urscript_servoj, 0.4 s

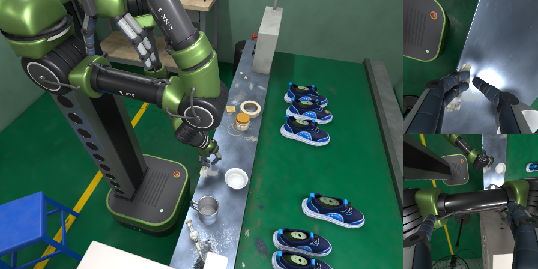R joints -1 77 130 -1 113 0, 262 -218 1399, 0 0 -100, 100 0 0, 126, tips 0 -75 146, 12 74 147, -12 74 147. L joints -47 -1 99 -42 -76 -115, 431 -31 768, 12 3 -99, 96 26 13, 4, tips 0 11 145, 12 -10 146, -12 -10 146. Torso joints 606. Camera 573 -612 1680, -19 61 -77, 96 29 -1
servoj([-0.0160, 1.3475, 2.2732, -0.0116, 1.9647, 0.0080]) # right
rq_move(0) # right
set_thumb([0.000, -0.075, 0.146]) # right
set_index([0.012, 0.074, 0.147]) # right
set_middle([-0.012, 0.074, 0.147]) # right
servoj([-0.8268, -0.0170, 1.7229, -0.7358, -1.3206, -2.0043]) # left
rq_move(247) # left
set_thumb([0.000, 0.011, 0.145]) # left
set_index([0.012, -0.010, 0.146]) # left
set_middle([-0.012, -0.010, 0.146]) # left
set_torso([0.606])

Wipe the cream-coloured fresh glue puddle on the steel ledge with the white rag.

servoj([-0.0164, 1.3472, 2.2720, -0.0118, 1.9659, 0.0082]) # right
servoj([-0.8032, -0.0219, 1.7246, -0.7304, -1.3047, -2.0226]) # left
rq_move(244) # left
set_thumb([0.000, 0.011, 0.146]) # left
set_index([0.012, -0.012, 0.147]) # left
set_middle([-0.012, -0.011, 0.147]) # left
